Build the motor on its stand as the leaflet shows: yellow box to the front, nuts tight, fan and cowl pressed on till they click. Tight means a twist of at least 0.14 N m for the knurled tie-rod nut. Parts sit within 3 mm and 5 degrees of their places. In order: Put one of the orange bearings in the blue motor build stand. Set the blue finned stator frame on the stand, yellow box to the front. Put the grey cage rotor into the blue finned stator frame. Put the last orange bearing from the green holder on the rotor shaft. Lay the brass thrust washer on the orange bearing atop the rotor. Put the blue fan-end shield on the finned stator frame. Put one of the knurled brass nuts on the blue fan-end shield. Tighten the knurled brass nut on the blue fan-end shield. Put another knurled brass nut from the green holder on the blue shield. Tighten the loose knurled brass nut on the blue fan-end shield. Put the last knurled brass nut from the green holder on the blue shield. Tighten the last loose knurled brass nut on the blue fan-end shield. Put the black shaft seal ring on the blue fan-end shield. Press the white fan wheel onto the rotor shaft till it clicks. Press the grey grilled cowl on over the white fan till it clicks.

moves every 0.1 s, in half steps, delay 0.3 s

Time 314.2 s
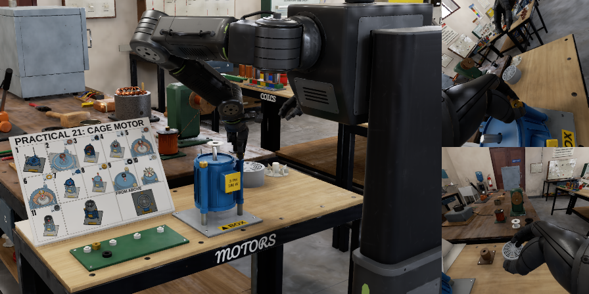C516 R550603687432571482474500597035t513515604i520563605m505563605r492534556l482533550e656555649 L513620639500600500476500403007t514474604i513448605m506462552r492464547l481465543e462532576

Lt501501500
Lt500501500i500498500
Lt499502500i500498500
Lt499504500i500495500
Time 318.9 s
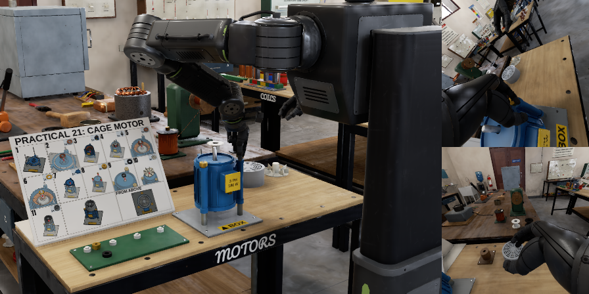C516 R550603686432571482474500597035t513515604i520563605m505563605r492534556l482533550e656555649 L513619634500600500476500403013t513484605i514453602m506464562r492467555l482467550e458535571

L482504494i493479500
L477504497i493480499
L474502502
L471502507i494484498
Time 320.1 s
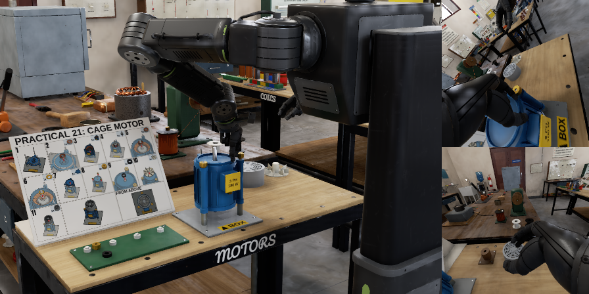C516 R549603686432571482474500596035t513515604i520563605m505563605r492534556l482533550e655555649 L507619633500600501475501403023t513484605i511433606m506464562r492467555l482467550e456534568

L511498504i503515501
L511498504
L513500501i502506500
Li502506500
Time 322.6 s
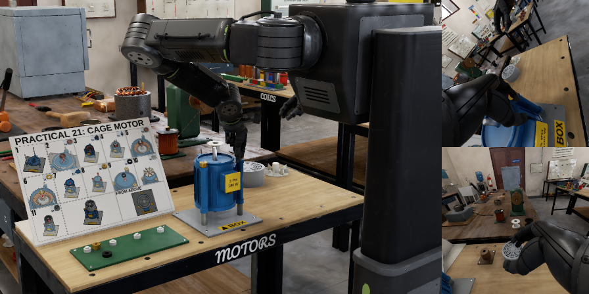C516 R550603686432571482474500596035t513515604i520563605m505563605r492534556l482533550e656555649 L511619632500600500475500403014t513484605i514450603m506464562r492467555l482467550e457534568

L496498507i499487502
L496500511i499485502
L499500513i498484502
L503502514i498481502
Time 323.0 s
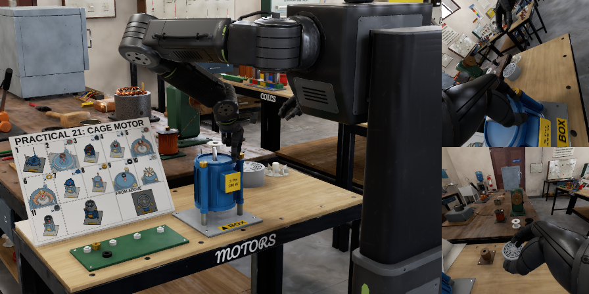C516 R550603686432571482474500597035t513515604i520563605m505563605r492534556l482533550e656555649 L509619632500600500476500403016t513484605i514448604m506464562r492467555l482467550e457533568

L508502515i498479502
L511502514i498476502
L517502512i498474502
L521502512i498471502
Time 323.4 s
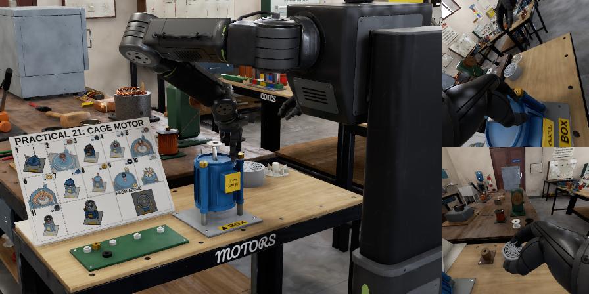C516 R549603686432571482474500597035t513515604i520563605m505563605r492534556l482533550e656555649 L508619634500600500476500403015t513484605i513449603m506464562r492467555l482467550e457533569

L525502509i499469501
L528502506i499466501
L530502503i499463500
L531502501i499461499
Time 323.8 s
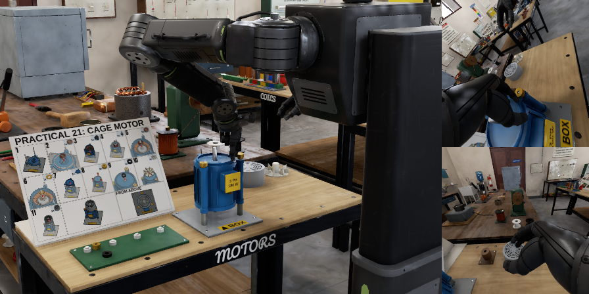C516 R549602686432571482474499596035t513515604i520563605m505563605r492534556l482533550e656555649 L508619634500600501477500403015t513484605i513450603m506464562r492467555l482467550e458533570

L531502499i500459498
L527504500i500458498
L516504500i500457498
L506506501i501458498
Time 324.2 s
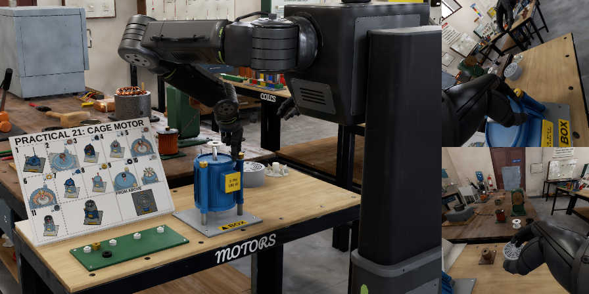C516 R549602686432571482474499597035t513515604i520563605m505563605r492534556l482533550e656555649 L510619633500600501477501403015t513484605i513449603m506464562r492467555l482467550e458534570

L494506501
L489504496i498491498
L488500491i498521503
L491496488i499527503
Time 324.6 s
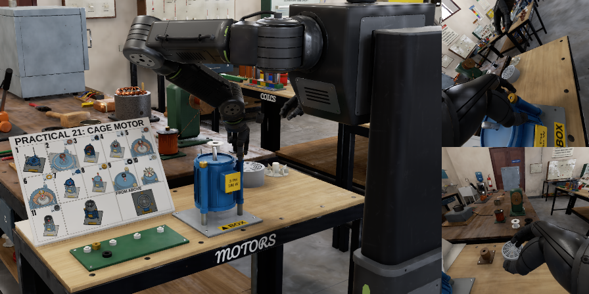C516 R551603687432571482474500597035t513515604i520563605m505563605r492534556l482533550e656555649 L513619633500600500476500403035t513484605i515410603m506464562r492467555l482467550e458535570

L490496492i500520501
L491500496i500521500
L487500499i501524500
L487500499i501526499
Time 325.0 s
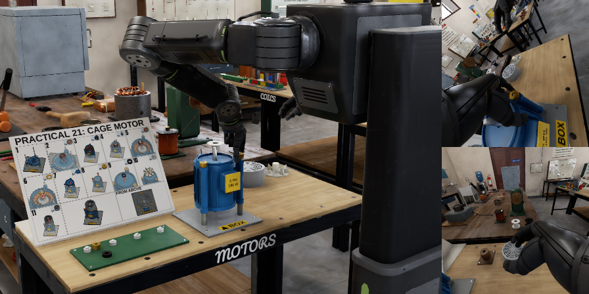C516 R550603687432571482474500597035t513515604i520563605m505563605r492534556l482533550e656555649 L511619633500600500475500403030t513484605i513420605m506464562r492467555l482467550e457535568

L487498499i501527498
L494500499i502528497
L500500500i504527496
L509500502i503519496
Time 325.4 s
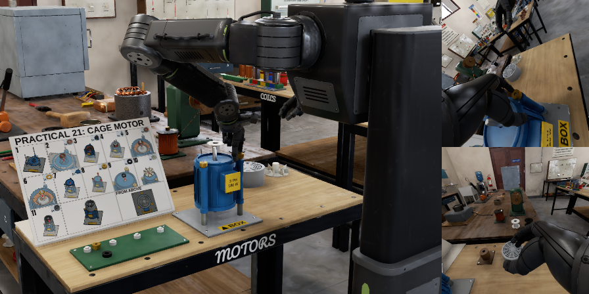C516 R550603687432571482474500597035t513515604i520563605m505563605r492534556l482533550e656555649 L509619634500600500476500403026t513484605i511428605m506464562r492467555l482467550e457534568

L510498508i501503499e510496518
L510500508i499488503e510492518
L510500506i498483504e507496513
L511500504i498478505
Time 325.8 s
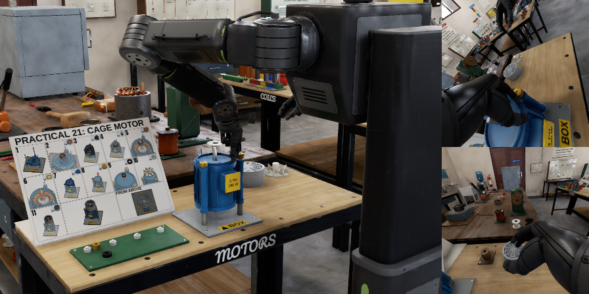C516 R550603686432571482474500597035t513515604i520563605m505563605r492534556l482533550e656555649 L509619634500600500476500403012t513484605i515455601m506464562r492467555l482467550e457534569

L513502503i497475505
Li497471504
Li497468503
Li498465503
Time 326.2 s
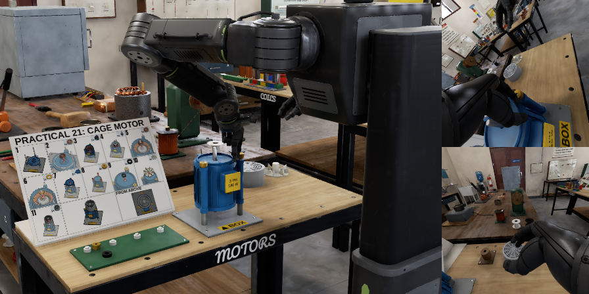C516 R549603686432571482474500596035t513515604i520563605m505563605r492534556l482533550e656555649 L510619635500600500476500403012t513484605i514455602m506464562r492467555l482467550e458533570

Li498462502
Li498459501
Li498457500
Li499455499
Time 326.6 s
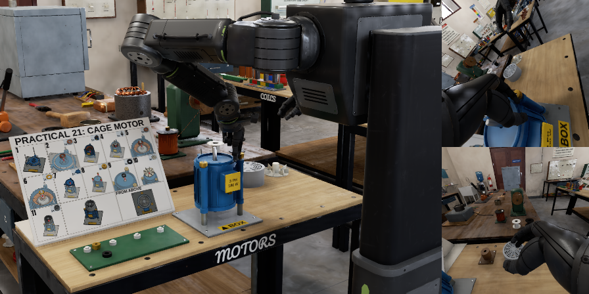C516 R549602686432571482474499597035t513515604i520563605m505563605r492534556l482533550e656555649 L510619634500600501476501403013t513484605i514453602m506464562r492467555l482467550e458534570

hold
Li499455499
hold
hold
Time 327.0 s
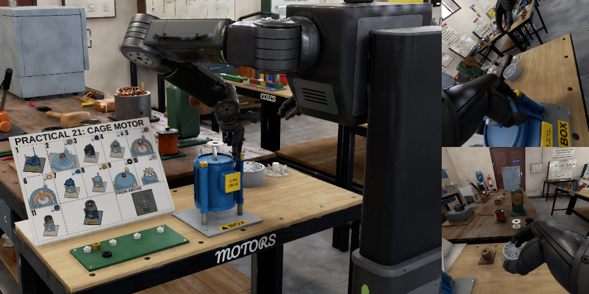C516 R549602686432571482474499597035t513515604i520563605m505563605r492534556l482533550e656555649 L510619634500600501476501403014t513484605i514452603m506464562r492467555l482467550e458534570

L509504514
hold
L506504509i500456498
L503502495
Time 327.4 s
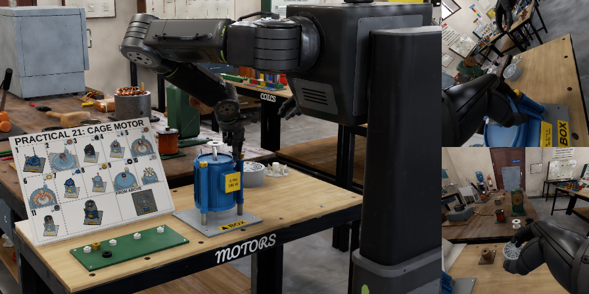C516 R549602686432571482474499597035t513515604i520563605m505563605r492534556l482533550e656555649 L510619633500600501476501403014t513484605i514451604m506464562r492467555l482467550e458534570

L500502484
L499502480
L501502485
Li500467495
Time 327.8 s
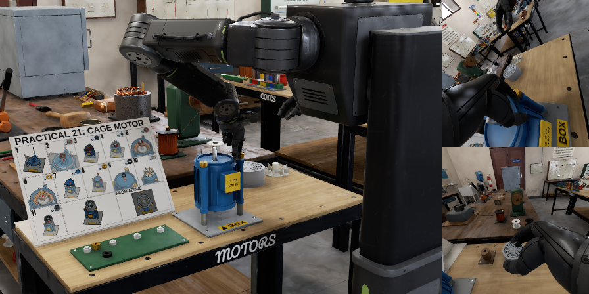C516 R550603686432571482474499597035t513515604i520563605m505563605r492534556l482533550e656555649 L510619632500600501476501403018t513484605i514444605m506464562r492467555l482467550e457534568

L506502507i499471495
L506502517i499474495
L504502526i499475496
L498502527
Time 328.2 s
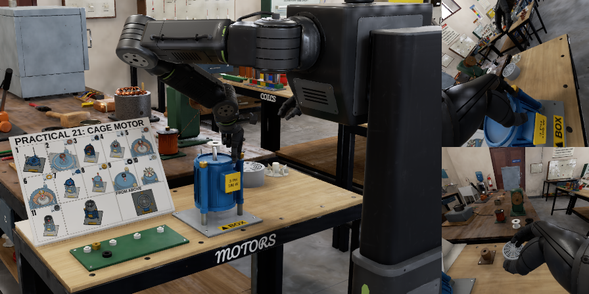C516 R549602686432571482474499597035t513515604i520563605m505563605r492534556l482533550e656555649 L509619629500600501476501403023t513484605i513434606m506464562r492467555l482467550e456534566

L494502528i499472497
L492502528
L494502528i498468497
L503502524
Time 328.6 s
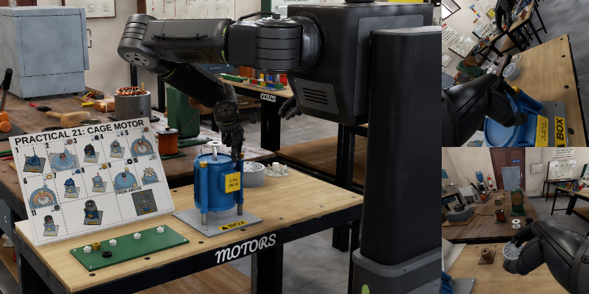C516 R550602686432571482474499597035t513515604i520563605m505563605r492534556l482533550e656555649 L509619631500600500476500403020t513484605i514440605m506464562r492467555l482467550e456534567

L508502515i500501500
L509498504i501522503
L508498500i501524502
L508498498i501516500
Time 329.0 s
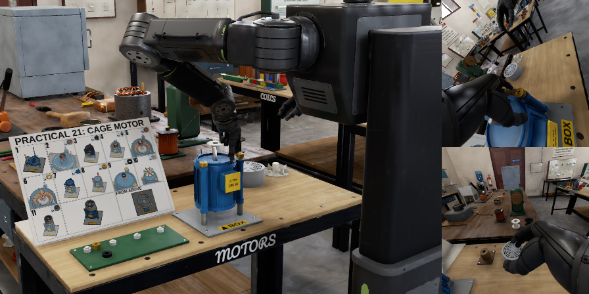C516 R550603688432571482474500597035t513515604i520563605m505563605r492534556l482533550e656555649 L508620636500600500475500403034t513484605i511412603m506464562r492467555l482467550e457533570

L512500499
L516500496i501505500
L518500490i501505500
L519498485i501505500
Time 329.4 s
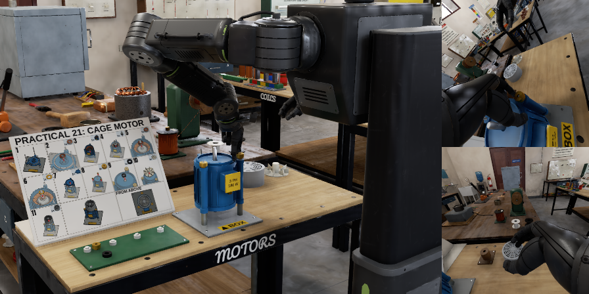C516 R550603687432571482474500597035t513515604i520563605m505563605r492534556l482533550e656555649 L510619636500600500476500403023t513484605i512434605m506464562r492467555l482467550e458534571

L516498480i501506500e500502500
L513500478
L507500478i502509499
L503502479i501511499
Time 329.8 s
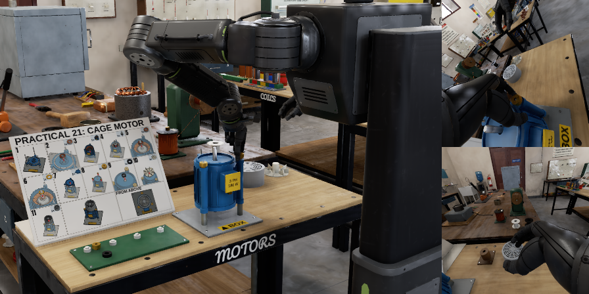C516 R550603687432571482474500597035t513515604i520563605m505563605r492534556l482533550e656555649 L513619635500600500476500403023t513484605i512432606m506464562r492467555l482467550e458535571

L497500480i501512499
L492500483i500511498
L487500489i500509498
L484500493i499504499
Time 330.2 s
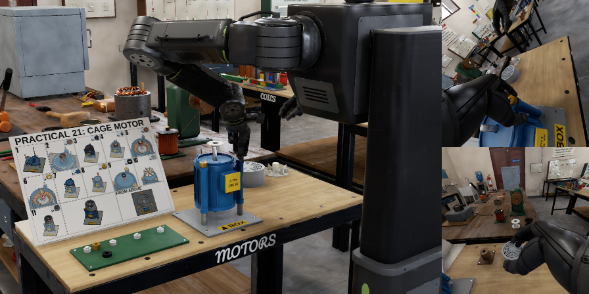C516 R550603687432571482474500597035t513515604i520563605m505563605r492534556l482533550e656555649 L514619633500600500475500403021t513484605i514437606m506464562r492467555l482467550e458535570

L481500498i499501500
L480500503i499497501
L481500505i498495501
L481502508i498492501
